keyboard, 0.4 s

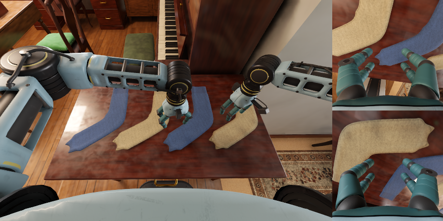R 279 494 303, 0 100 -1, -87 0 -49, 59, tips 19 -36 131, 19 39 131, -19 39 131, -19 -39 131. L 29 476 254, 0 100 0, 98 0 21, 60, tips 19 37 131, 19 -40 132, -19 -40 132, -19 40 132. Base. Head 0 58. Camera 707, 0 85 53, 100 0 0

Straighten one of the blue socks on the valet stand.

R> a27 r2 w47 q16 x15 thumb 0 4 -1 index 0 -6 -1 middle 0 -6 -1 ring 0 6 -1 L> a1 f7 s18 q7 x17 thumb 0 -5 -1 index 0 8 -1 middle 0 8 -1 ring 0 -8 -1
